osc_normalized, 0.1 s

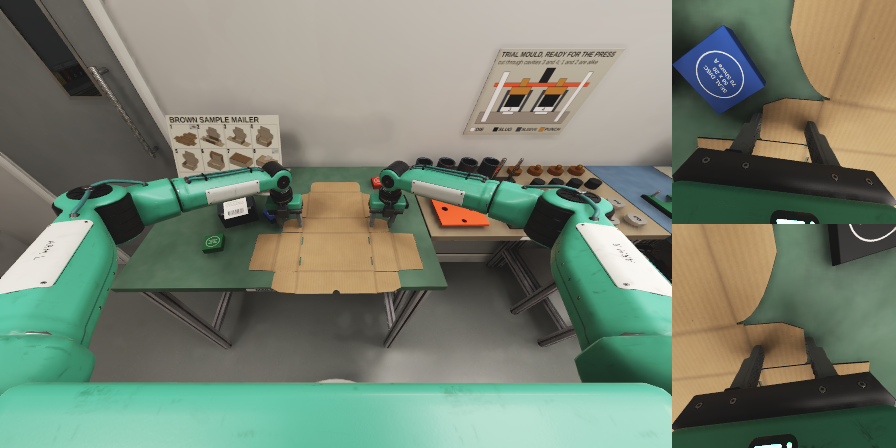R 675 -161 14, 0 6 -100, 1 -100 -6, 56. L 672 163 14, 0 -6 -100, 1 -100 6, 58. Base. Head 0 48. Camera 134 1 616, 67 0 -75, 0 -100 0

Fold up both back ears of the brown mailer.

[0.001, 0.001, 0.018, 0.000, 0.000, 0.000, 0.01, 0.001, -0.001, 0.012, 0.000, 0.000, 0.000, 0.00, 0.000, 0.000, 0.000, 0.000, 0.000]
